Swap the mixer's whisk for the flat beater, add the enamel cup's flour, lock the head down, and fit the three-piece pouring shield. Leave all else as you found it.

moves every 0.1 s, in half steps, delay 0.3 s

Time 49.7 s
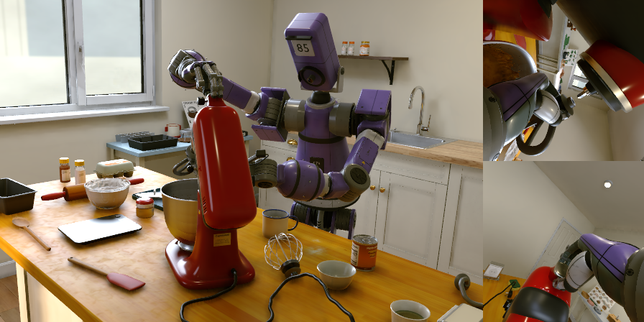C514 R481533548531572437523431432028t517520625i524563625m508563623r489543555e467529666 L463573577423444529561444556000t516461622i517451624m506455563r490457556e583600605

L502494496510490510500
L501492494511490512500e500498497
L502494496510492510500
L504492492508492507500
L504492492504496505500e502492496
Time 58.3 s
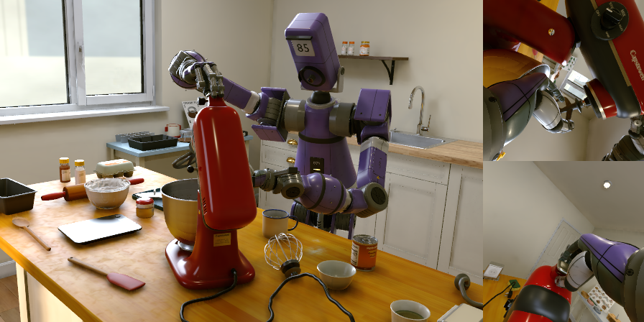C514 R482533549530572437522430432027t515526624i524569626m506569626r489543555e467529666 L487577573428431509563440549030t515484624i515423626m506456575r490460566e602617611

Lt500501500i500499500
L508494501492500496500
L520488507484500492500
L536484518474498485500t500502500i500498500
L546484528466498481500t500501500i500499500
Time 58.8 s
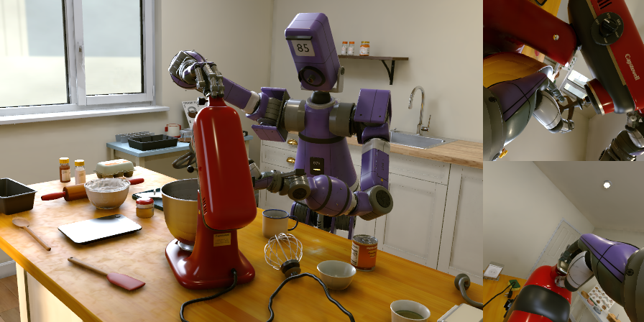C514 R482533549530572437522430432027t515526624i524569626m506569626r489543555e467529666 L490578575428431510564441549029t515484624i515422626m506457575r490460566e605618612

L552490536462498479500t500503500i500497500
L552502544461498477500t500501500i500499500
L552518551461498474500t500503500i500497500
L553530555461500477500t500501500i500499500
L553542558461500477500t500504500i500497500
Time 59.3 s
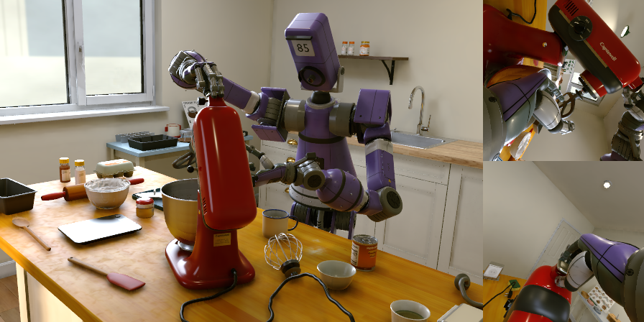C514 R482533549531572437522430432027t515526624i524569626m506569626r489543555e467529666 L499576581419446524555446564032t515486624i515420625m506457575r490460566e614620612

L551554559459500475500t500501500i500499500
L548564559459500475500t500504500i500497500e572498524
L547570557462500476500t500501500i500499500e570498528
L545576554462500476500t500502500i500498500e564500532
L541580552461500477500
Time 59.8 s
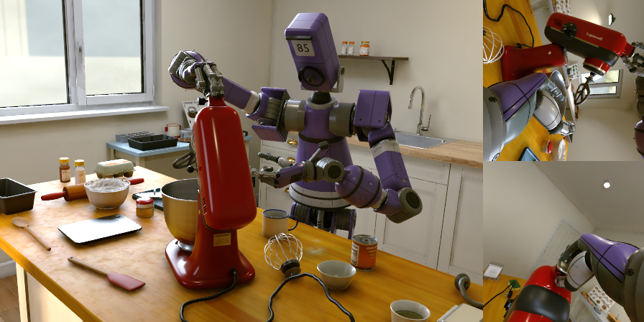C514 R482533549531572437522430432027t515526624i524569626m506569626r489543555e467529666 L512586596409478536542461582037t515489624i515417625m506457575r490460566e631621617

L532574543462502479500t500501500
Ri498483495m500484495 L527570537462502479500t500501500i500499500
L519554526464502482500
L511536514472502486500
L504520505483502490500
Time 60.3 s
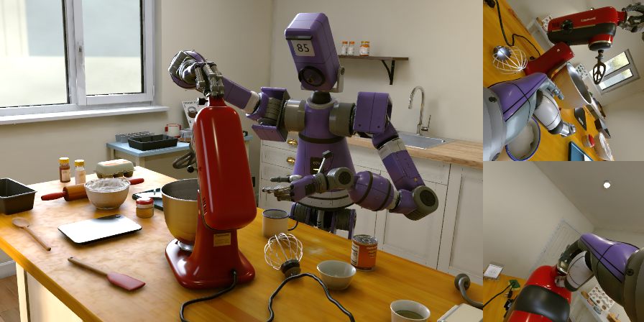C514 R482533549530572437522430432027t515526624i524569626m506569626r489543555e467529666 L523607610408511537535484592040t515491624i515415626m506457575r490460566e647622626

hold
hold
hold
hold
Lt500503500i501496500m500500506r500501502
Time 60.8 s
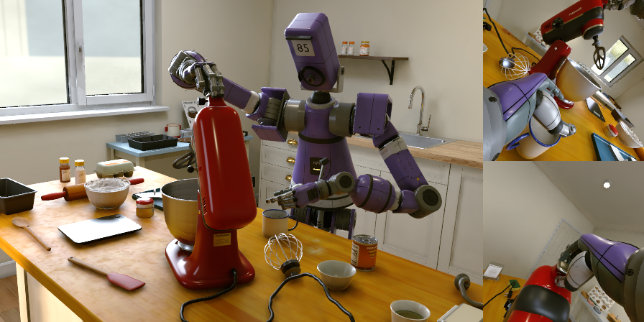C514 R481533549530571437522430432027t516527624i525569626m506569626r489543555e467529666 L526616614411529534536500593041t515492624i515415626m506457575r490460566e650622629

Lt500510501i503488501m499492527r500503517
Lt500516500i505484500m498465546r498483545
Lt500516498i505485498m498441542r497451553
Lt500511498i502492498m499446523r497434537
Li501496499m499469505r500455513
Lm500488500r500479499
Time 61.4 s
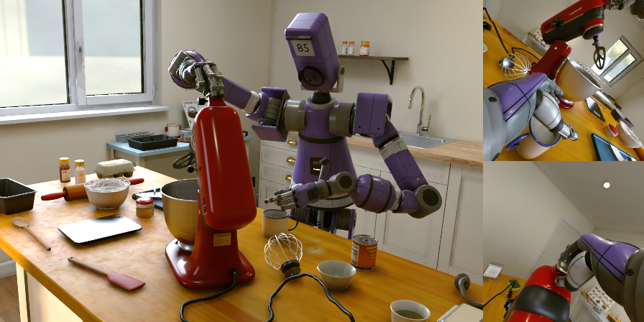C514 R481533549530571437522430432027t516527624i525569626m506569626r489543555e467529666 L526616614411529534536500593070t515504625i519400626m505439613r489457598e650622629

Rt504531487 Lr500490498
L500506500500494500500
L505526504499482498500
L509544506498470494500e489548586
L512552506500466493500
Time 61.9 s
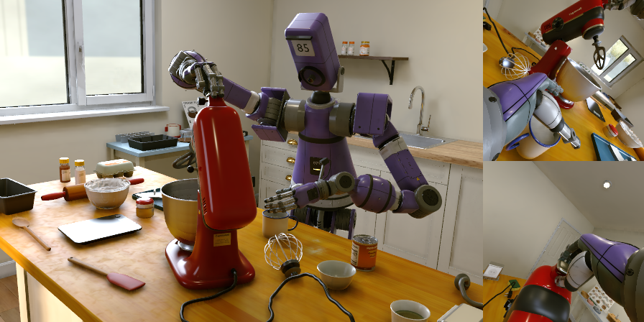C514 R481533549530571437522430432027t516527623i525569626m506569626r489543555e467529666 L526616614411529534535500594096t515512623i521395625m504394626r487396622e650622629

L511550504498466494500
L506548505499472496500
L504546505499476496500
L501542502500482497500
L501536502500486497500
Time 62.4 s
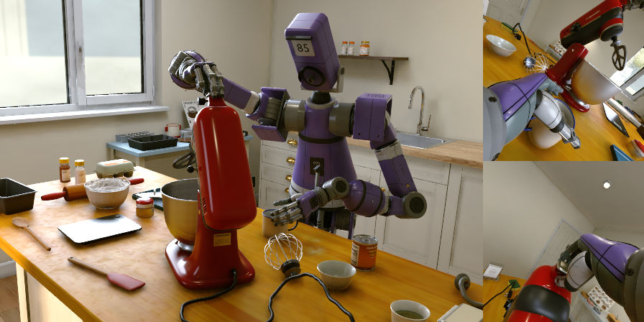C514 R481533549530571437522430432027t516527623i525569626m506569626r489543555e467529666 L528628614406534510510500599096t515512623i521395625m504393626r487393622e647632649

L501520502
hold
hold
Lt500492502i500504501m500504500r500504500
Lt500491502i500505501m500505500r500505500
